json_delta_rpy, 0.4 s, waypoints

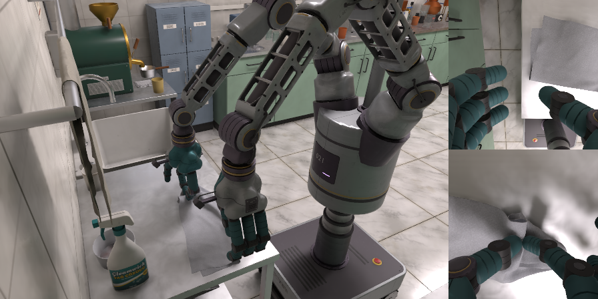R 747 -109 897, -1 -4 -100, 7 -100 4, 0, tips 0 -17 232, 37 124 232, 0 10 236, -37 124 232. L 726 275 997, 0 0 -100, 0 -100 0, 49, tips 0 40 232, 37 -38 234, 0 -37 234, -37 -38 234. Camera 1034 856 1695, -36 -78 -52, -91 42 0

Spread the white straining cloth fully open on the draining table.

{"right": {"position": {"x": -0.3, "y": 0.5, "z": 0.6}, "rotation": {"roll": 0.1, "pitch": -0.2, "yaw": 0.8}, "grip": 0.05, "thumb": {"thumb_x": 0.0, "thumb_y": -10.0, "thumb_z": -1.0}, "index": {"index_x": 0.0, "index_y": 33.6, "index_z": -19.3}, "middle": {"middle_x": 0.0, "middle_y": 12.0, "middle_z": -2.0}, "ring": {"ring_x": 0.0, "ring_y": 31.5, "ring_z": -19.2}}, "left": {"position": {"x": 1.0, "y": -2.7, "z": 0.0}, "rotation": {"roll": -0.1, "pitch": 0.1, "yaw": -9.3}, "grip": 0.25, "thumb": {"thumb_x": 0.0, "thumb_y": 0.5, "thumb_z": 0.2}, "index": {"index_x": 0.0, "index_y": -0.5, "index_z": 0.7}, "middle": {"middle_x": 0.0, "middle_y": -0.3, "middle_z": -0.1}, "ring": {"ring_x": 0.0, "ring_y": 0.4, "ring_z": 0.5}}}
